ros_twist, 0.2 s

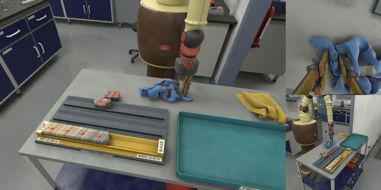R 437 104 25, 0 0 -100, 31 -95 0, 26. Base. Camera 1110 5 583, -74 -9 -67, -15 99 3

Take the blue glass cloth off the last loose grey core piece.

twist: {linear: {x: 0.006, y: -0.021, z: 0.002}, angular: {x: 0.00, y: 0.00, z: 0.00}}
gripper: {position: 0.018}
cmd_vel: {linear: {x: 0.000, y: 0.000}, angular: {z: 0.00}}
